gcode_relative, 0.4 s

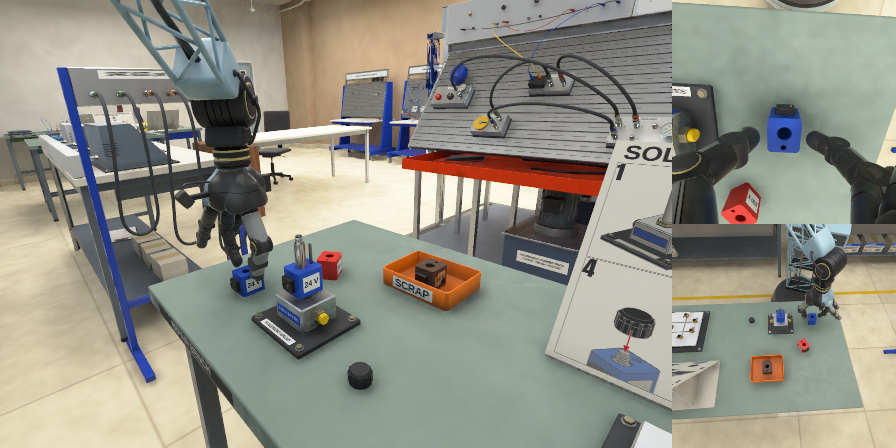R 634 148 858, 0 0 -100, -33 94 0, 51, tips 0 -39 175, 30 124 158, 0 35 177, -30 122 160. Camera 574 -483 1135, 34 88 -33, 93 -37 -4

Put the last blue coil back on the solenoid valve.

G91 G1 X-0.8 Y0.0 Z-18.3 A0.0 B0.0 C0.0 S53.6
M100 (thumb) 0.0 -0.2 1.0
M100 (index) 0.0 1.3 -0.9
M100 (middle) 0.0 2.4 0.0
